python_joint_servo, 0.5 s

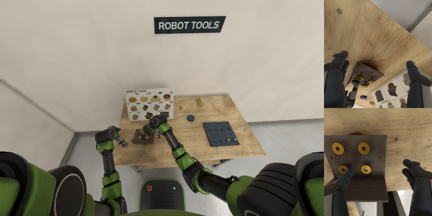R joints -32 11 93 34 -83 121, 459 87 89, 0 0 -100, 5 -100 0, 112, tips 0 -65 146, 12 64 147, -12 64 147. L joints 20 -13 119 5 -64 -165, 447 306 97, 13 -22 -97, 86 50 0, 126, tips 0 75 145, 12 -74 147, -12 -74 147. Torso joints 707. Base. Head 0 52. Camera 108 1 887, 62 0 -78, 0 -100 0
right.servo_j([-0.556, 0.188, 1.625, 0.601, -1.448, 2.116])
right.gripper.move(0.112)
right.move_thumb(0.000, -0.065, 0.146)
right.move_index(0.012, 0.064, 0.147)
right.move_middle(-0.012, 0.064, 0.147)
left.servo_j([0.346, -0.227, 2.076, 0.089, -1.113, -2.872])
left.gripper.move(0.126)
left.move_thumb(0.000, 0.075, 0.145)
left.move_index(0.012, -0.074, 0.147)
left.move_middle(-0.012, -0.074, 0.147)
torso.move(0.707)
base.move(0.000, 0.000, 0.000)
head.move(0.001, 0.901)

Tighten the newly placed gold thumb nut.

right.servo_j([-0.629, 0.267, 1.545, 0.594, -1.444, 2.128])
right.gripper.move(0.073)
right.move_thumb(0.000, -0.044, 0.146)
right.move_index(0.012, 0.043, 0.147)
right.move_middle(-0.012, 0.043, 0.146)
head.move(-0.001, 0.901)
